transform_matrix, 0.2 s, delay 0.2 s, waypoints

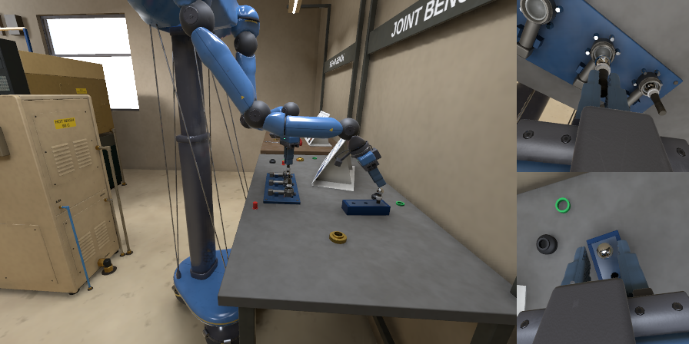R 717 -103 125, 56 10 -82, 18 -98 0, 36. L 358 24 129, 0 0 -100, 64 -77 0, 11. Base. Camera 568 -1009 424, -31 90 -31, 95 33 0
right matrix: 0.806 0.177 0.565 0.717 0.142 -0.984 0.105 -0.103 0.574 -0.004 -0.819 0.125; gripper: 0.036
left matrix: 0.767 0.641 -0.002 0.358 0.641 -0.767 0.001 0.024 -0.001 -0.002 -1.000 0.129; gripper: 0.011
base: 0.000 0.000 0.000

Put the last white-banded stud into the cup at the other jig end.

right matrix: 0.813 0.174 0.556 0.722 0.136 -0.985 0.109 -0.102 0.567 -0.013 -0.824 0.112
left matrix: 0.766 0.642 -0.007 0.358 0.642 -0.766 -0.009 0.024 -0.012 0.003 -1.000 0.120; gripper: 0.000
base: 0.000 0.000 -0.001
